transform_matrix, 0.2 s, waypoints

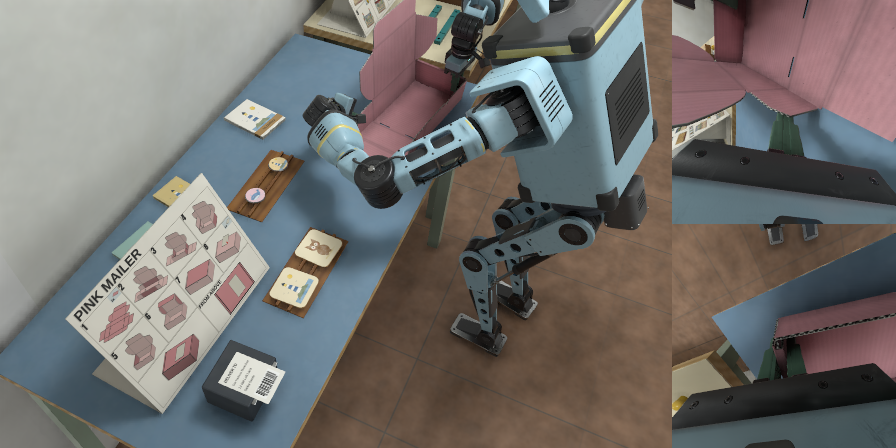R 362 -124 840, 1 0 -100, -1 100 0, 9. L 521 194 858, 0 -79 -61, -2 61 -79, 0. Base. Camera -253 1346 2041, 38 -52 -77, -81 -59 0
right matrix: -1.000 -0.013 0.010 0.362 -0.013 1.000 -0.004 -0.124 -0.010 -0.004 -1.000 0.840; gripper: 0.009
left matrix: -1.000 -0.018 0.002 0.521 -0.012 0.612 -0.791 0.194 0.013 -0.790 -0.612 0.858; gripper: 0.000
base: 0.000 0.000 0.000

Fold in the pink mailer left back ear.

right matrix: -1.000 -0.013 -0.001 0.363 -0.013 1.000 0.000 -0.124 0.001 0.000 -1.000 0.831; gripper: 0.005
left matrix: -1.000 -0.020 0.002 0.522 -0.014 0.613 -0.790 0.194 0.014 -0.790 -0.613 0.857
